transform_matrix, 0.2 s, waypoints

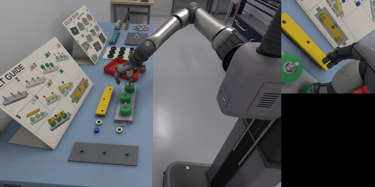R 496 -199 900, 0 0 -100, 100 -5 0, 40, tips 12 13 105, 20 66 106, 5 65 106, -8 34 52. Base. Camera 374 466 1396, 5 -77 -64, -100 -9 3
matrix: 0.055 0.998 0.000 0.496 0.998 -0.055 -0.005 -0.199 -0.005 0.001 -1.000 0.900; gripper: 0.040; thumb: 0.012 0.013 0.105; index: 0.020 0.066 0.106; middle: 0.005 0.065 0.106; ring: -0.008 0.034 0.052
base: 0.000 0.000 0.000

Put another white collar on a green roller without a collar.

matrix: -0.006 1.000 0.000 0.523 1.000 0.006 -0.004 -0.144 -0.004 0.000 -1.000 0.904; gripper: 0.041; middle: 0.005 0.066 0.106; ring: -0.008 0.034 0.056
